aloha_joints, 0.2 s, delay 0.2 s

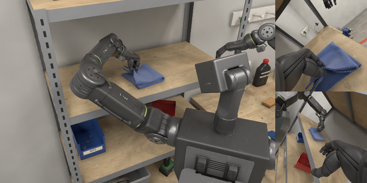R joints 112 28 -72 86 127 -72 -20, 451 25 1503, 1 21 -98, 4 98 21, 53, tips 12 6 104, 17 72 105, 3 72 105, -10 72 102, -23 74 92. L joints 25 131 -24 102 -19 59 127, 388 423 1425, 9 -7 -99, -79 60 -11, 1, tips 11 -29 106, 17 -42 105, 3 -43 106, -10 -38 102, -24 -40 92. Torso joints 930. Camera -602 45 2010, 78 29 -55, 34 -94 -1
[0.439, 2.292, -0.418, 1.783, -0.338, 1.027, 2.223, 0.02, 0.011, -0.029, 0.106, 0.017, -0.042, 0.105, 0.003, -0.043, 0.106, -0.010, -0.038, 0.102, -0.024, -0.040, 0.092, 1.960, 0.481, -1.251, 1.498, 2.210, -1.258, -0.341, 0.66, 0.012, 0.006, 0.104, 0.017, 0.072, 0.105, 0.003, 0.072, 0.105, -0.010, 0.072, 0.102, -0.023, 0.074, 0.092, 0.930]

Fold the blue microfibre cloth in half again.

[0.517, 2.254, -0.519, 1.847, -0.347, 0.939, 2.187, 0.00, 0.016, -0.055, 0.095, 0.016, -0.028, 0.099, 0.004, -0.035, 0.102, -0.010, -0.038, 0.102, -0.023, -0.040, 0.092, 1.959, 0.482, -1.251, 1.497, 2.210, -1.259, -0.343, 0.66, 0.012, 0.006, 0.104, 0.017, 0.072, 0.105, 0.003, 0.072, 0.105, -0.010, 0.072, 0.102, -0.023, 0.074, 0.092, 0.930]
